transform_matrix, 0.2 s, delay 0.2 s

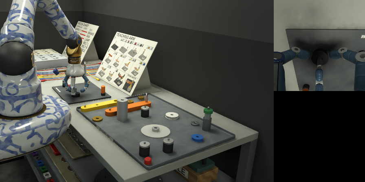R 353 346 27, -1 -1 -100, 48 88 -1, 47, tips 0 -32 133, 27 16 133, -28 16 133. Base. Camera -49 -956 499, 47 82 -32, 87 -49 3
matrix: -0.877 0.480 -0.009 0.353 0.480 0.877 -0.010 0.346 0.003 -0.013 -1.000 0.027; gripper: 0.047; thumb: 0.000 -0.032 0.133; index: 0.027 0.016 0.133; middle: -0.028 0.016 0.133
base: 0.000 0.000 0.000

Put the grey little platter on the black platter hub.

matrix: -0.881 0.473 -0.008 0.368 0.473 0.881 -0.008 0.301 0.003 -0.010 -1.000 0.092; gripper: 0.038; thumb: 0.000 -0.029 0.132; index: 0.022 0.013 0.131; middle: -0.023 0.013 0.131
